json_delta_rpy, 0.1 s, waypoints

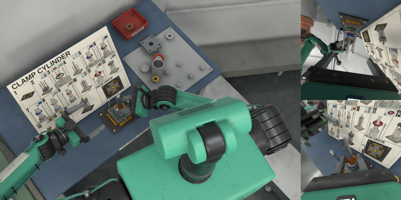R 479 13 85, 45 69 -57, 84 -54 0, 38. L 464 134 138, 26 -94 -21, 96 26 0, 110. Base. Camera -90 230 1436, 36 -22 -91, -46 -89 4

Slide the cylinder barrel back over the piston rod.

{"right": {"position": {"x": -6.8, "y": -13.4, "z": 5.0}, "rotation": {"roll": -0.4, "pitch": 0.4, "yaw": 0.0}}, "left": {"position": {"x": 0.2, "y": -0.4, "z": 0.7}, "rotation": {"roll": 0.2, "pitch": 0.3, "yaw": 0.2}}, "base": {"forward": -0.1, "left": -0.1, "turn_left": 0.0}}
